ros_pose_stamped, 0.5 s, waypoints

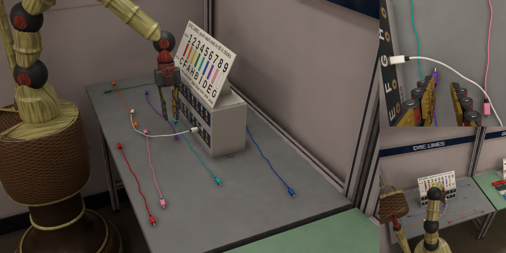R 499 -297 959, -3 -17 -99, -99 11 1, 24. Base. Camera 76 -1594 1737, 31 80 -52, 93 -38 -3
pose: {position: {x: 0.4990, y: -0.2965, z: 0.9592}, orientation: {x: 0.665, y: -0.742, z: 0.054, w: 0.067}}
gripper: {position: 0.0238}
base: {forward: 0.0000, left: 0.0000, turn_left: 0.000}

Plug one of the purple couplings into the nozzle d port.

pose: {position: {x: 0.5161, y: -0.2938, z: 0.9394}, orientation: {x: 0.621, y: -0.779, z: 0.049, w: 0.071}}
base: {forward: 0.0001, left: 0.0000, turn_left: 0.000}
